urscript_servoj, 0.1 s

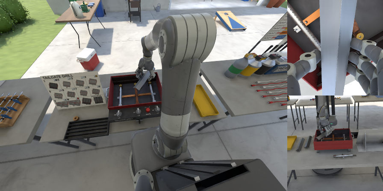R joints 4 17 -2 106 -13 66 -73, 570 -25 209, 4 7 -100, 68 73 7, 52, tips 0 -39 176, 30 36 178, 0 36 178, -30 36 178. Torso joints 654. Base. Head -15 55. Camera 10 138 773, 55 -15 -82, -26 -97 0
servoj([0.0615, 0.2882, -0.0309, 1.8414, -0.2185, 1.1552, -1.2795])
rq_move(169)
set_thumb([0.000, -0.039, 0.176])
set_index([0.030, 0.036, 0.178])
set_middle([0.000, 0.036, 0.178])
set_ring([-0.030, 0.036, 0.178])
set_torso([0.654])
set_base([0.000, 0.000, 0.0000])
set_head([-0.2626, 0.9597])

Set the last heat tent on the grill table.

servoj([0.1052, 0.3115, -0.0753, 1.8077, -0.2232, 1.1719, -1.2393])
rq_move(194)
set_thumb([0.000, -0.024, 0.173])
set_index([0.030, 0.029, 0.177])
set_middle([0.000, 0.028, 0.177])
set_ring([-0.030, 0.029, 0.177])
set_base([0.000, 0.000, 0.0001])
set_head([-0.2654, 0.9593])
